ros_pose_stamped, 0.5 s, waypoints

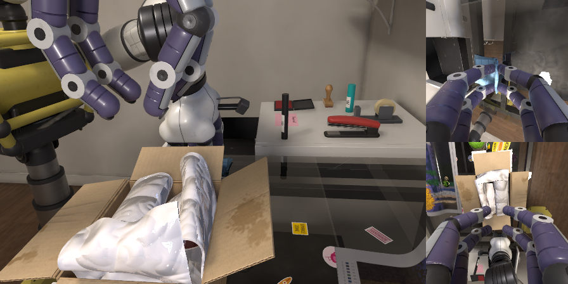R 816 -369 1050, 0 0 -100, -97 -25 0, 28, tips 30 -27 235, 29 27 234, -29 27 234, -29 -27 235. L 728 -78 790, -10 38 -92, 22 -89 -39, 1, tips 30 11 234, 29 -15 234, -29 -15 234, -29 12 234. Camera 1032 -636 1125, -41 82 -40, 91 41 -7
right_pose: {position: {x: 0.8164, y: -0.3690, z: 1.0503}, orientation: {x: -0.789, y: 0.614, z: -0.001, w: 0.002}}
right_gripper: {position: 0.0283}
right_thumb: {thumb_x: 0.0298, thumb_y: -0.0267, thumb_z: 0.2346}
right_index: {index_x: 0.0295, index_y: 0.0271, index_z: 0.2344}
right_middle: {middle_x: -0.0295, middle_y: 0.0274, middle_z: 0.2342}
right_ring: {ring_x: -0.0295, ring_y: -0.0272, ring_z: 0.2346}
left_pose: {position: {x: 0.7281, y: -0.0782, z: 0.7900}, orientation: {x: -0.973, y: -0.120, z: 0.027, w: 0.197}}
left_gripper: {position: 0.0009}
left_thumb: {thumb_x: 0.0296, thumb_y: 0.0114, thumb_z: 0.2341}
left_index: {index_x: 0.0295, index_y: -0.0151, index_z: 0.2343}
left_middle: {middle_x: -0.0295, middle_y: -0.0145, middle_z: 0.2341}
left_ring: {ring_x: -0.0295, ring_y: 0.0117, ring_z: 0.2341}

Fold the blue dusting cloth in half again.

right_pose: {position: {x: 0.8164, y: -0.3689, z: 1.0503}, orientation: {x: -0.789, y: 0.614, z: 0.000, w: 0.002}}
right_gripper: {position: 0.0284}
right_index: {index_x: 0.0295, index_y: 0.0278, index_z: 0.2347}
right_middle: {middle_x: -0.0295, middle_y: 0.0281, middle_z: 0.2345}
right_ring: {ring_x: -0.0295, ring_y: -0.0271, ring_z: 0.2345}
left_pose: {position: {x: 0.7283, y: -0.0783, z: 0.7897}, orientation: {x: -0.973, y: -0.120, z: 0.027, w: 0.196}}
left_gripper: {position: 0.0202}
left_thumb: {thumb_x: 0.0296, thumb_y: 0.0230, thumb_z: 0.2346}
left_index: {index_x: 0.0295, index_y: -0.0226, index_z: 0.2347}
left_middle: {middle_x: -0.0295, middle_y: -0.0227, middle_z: 0.2346}
left_ring: {ring_x: -0.0295, ring_y: 0.0228, ring_z: 0.2346}
